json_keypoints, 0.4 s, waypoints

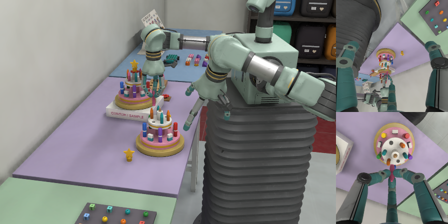R 449 -19 237, 0 -1 -100, 23 97 -1, 7, tips 0 -12 146, 10 5 146, -10 6 146. L 323 381 341, 17 -39 -91, 61 76 -22, 142, tips 0 82 147, 71 -41 147, -71 -41 147. Base. Camera 511 1413 831, -8 -90 -43, -100 8 1
{"right": {"points": [448.1, -18.3, 357.2, 445.6, -32.4, 237.2, 451.9, -6.0, 237.1], "thumb": [0.0, -11.9, 145.8], "index": [10.4, 5.1, 145.7], "middle": [-9.7, 5.7, 146.0]}, "left": {"points": [303.6, 428.0, 449.7, 373.2, 442.6, 323.6, 273.7, 319.5, 358.6], "thumb": [0.0, 82.0, 146.6], "index": [71.1, -41.0, 146.5], "middle": [-71.1, -41.1, 146.5]}, "base": [0.0, 0.0, 0.000]}

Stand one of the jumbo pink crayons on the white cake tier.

{"right": {"points": [451.2, 6.5, 310.6, 448.8, -3.0, 190.6, 454.2, 16.3, 190.6], "thumb": [0.0, -0.3, 139.7], "index": [-6.4, -2.1, 135.7], "middle": [5.6, -5.0, 135.1]}, "left": {"points": [303.4, 426.8, 450.0, 373.1, 441.7, 324.0, 273.6, 318.5, 358.7]}}
